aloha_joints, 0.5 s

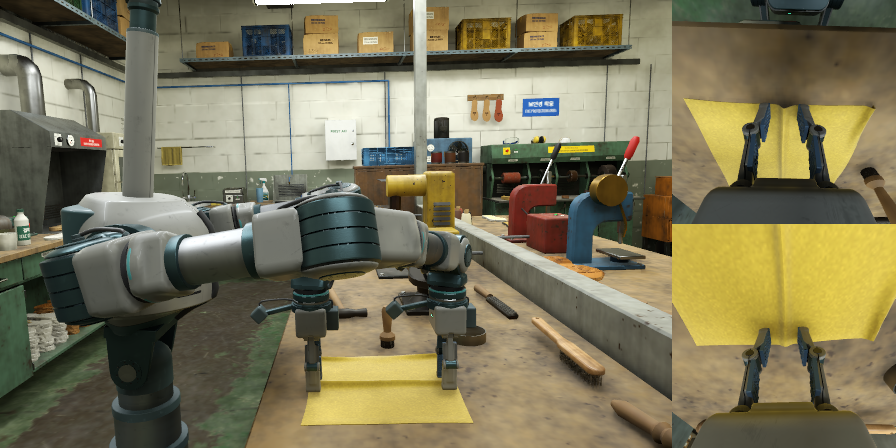R joints 108 16 -111 79 -74 75 -120, 564 -51 869, 0 0 -100, 2 100 0, 35. L joints 106 9 -100 117 94 -78 106, 329 -48 868, 0 0 -100, 1 100 0, 35. Torso joints 274. Base. Camera 387 -846 1242, -1 99 -12, 100 1 -3
[1.844, 0.164, -1.750, 2.045, 1.645, -1.362, 1.847, 0.37, 1.892, 0.280, -1.937, 1.381, -1.300, 1.316, -2.096, 0.37, 0.274, 0.000, 0.000, 0.000]

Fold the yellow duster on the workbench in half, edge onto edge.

[1.837, 0.180, -1.760, 2.058, 1.630, -1.357, 1.838, 0.28, 1.880, 0.264, -1.937, 1.365, -1.305, 1.310, -2.093, 0.24, 0.274, 0.000, 0.000, 0.000]
